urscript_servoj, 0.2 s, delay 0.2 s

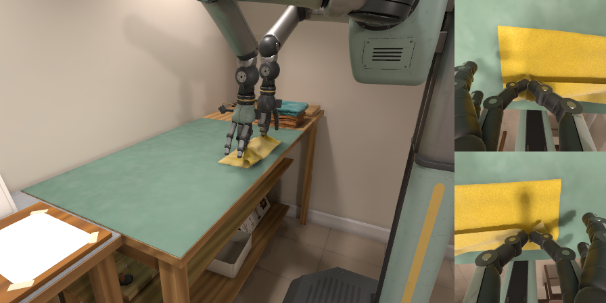R joints 100 24 -124 117 -59 -6 -92, 431 -114 879, 4 0 -100, 0 -100 0, 0, tips 0 -12 147, 23 77 145, 0 5 148, -23 78 145. L joints 101 17 -124 113 -58 -4 -87, 433 72 879, 4 0 -100, 0 -100 0, 0, tips 0 6 145, 23 -78 145, 0 -8 149, -23 -77 145. Torso joints 780. Base. Camera 42 884 1207, 46 -81 -36, -87 -49 -1
servoj([1.7519, 0.4268, -2.1614, 2.0353, -1.0309, -0.1116, -1.6062]) # right
rq_move(255) # right
set_thumb([0.000, -0.012, 0.147]) # right
set_index([0.023, 0.077, 0.145]) # right
set_middle([0.000, 0.005, 0.148]) # right
set_ring([-0.023, 0.078, 0.145]) # right
servoj([1.7624, 0.2911, -2.1634, 1.9764, -1.0089, -0.0722, -1.5175]) # left
rq_move(255) # left
set_thumb([0.000, 0.006, 0.145]) # left
set_index([0.023, -0.078, 0.145]) # left
set_middle([0.000, -0.008, 0.149]) # left
set_ring([-0.023, -0.077, 0.145]) # left
set_torso([0.780])
set_base([0.000, 0.000, 0.0000])

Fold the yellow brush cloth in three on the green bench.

servoj([1.7360, 0.4087, -2.1599, 1.9162, -1.0309, -0.0141, -1.6868]) # right
set_thumb([0.000, 0.002, 0.140]) # right
set_middle([0.000, -0.013, 0.139]) # right
servoj([1.7451, 0.2854, -2.1683, 1.8587, -1.0030, 0.0316, -1.6161]) # left
set_thumb([0.000, -0.003, 0.141]) # left
set_middle([0.000, 0.012, 0.139]) # left
set_ring([-0.023, -0.078, 0.145]) # left
set_base([0.000, 0.000, 0.0001])
